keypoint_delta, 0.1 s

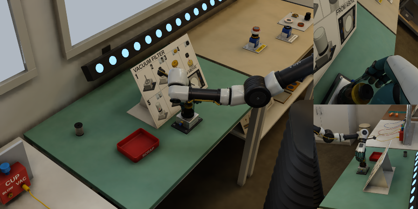R 136 1043 1327, 0 100 0, 65 0 76, 54, tips 15 13 125, 21 82 126, 4 81 126, -12 81 122, -27 81 110. Base. Camera 1161, 0 62 78, 100 0 0

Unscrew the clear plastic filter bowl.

R500499499510501513492500486t500511498i500497499m500499499r500499500l500500499 B500500500
